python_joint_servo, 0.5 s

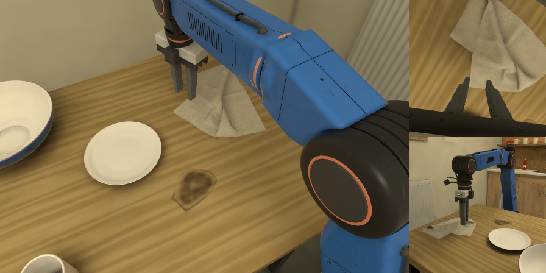R joints 88 20 78 0 82 70, 302 -799 73, 0 0 -100, -38 92 -1, 38. Camera 520 -246 647, -27 -54 -80, -89 46 -2
arm.servo_j([1.529, 0.344, 1.357, 0.003, 1.433, 1.220])
arm.gripper.move(0.038)

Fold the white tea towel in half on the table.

arm.servo_j([1.519, 0.378, 1.388, 0.001, 1.369, 1.213])
arm.gripper.move(0.027)
